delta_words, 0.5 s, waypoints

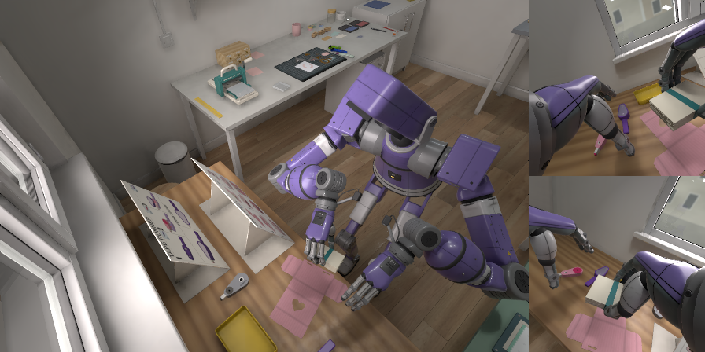R 115 804 423, 11 93 -36, -58 -23 -78, 49, tips 15 10 124, 21 74 125, 4 75 125, -13 76 121. L 186 807 326, -43 90 -7, 64 36 68, 96, tips 15 12 123, 21 -106 124, 4 -106 125, -13 -107 122. Base. Camera 1001, -6 73 69, 100 9 0

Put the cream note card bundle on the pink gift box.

R right 0 tipaway 0 close 15t501526496i499485497m500492498r500498500 L left 6 down 51 away 15 tipnear 10 cw 10 tipright 9t500500500 B500500500
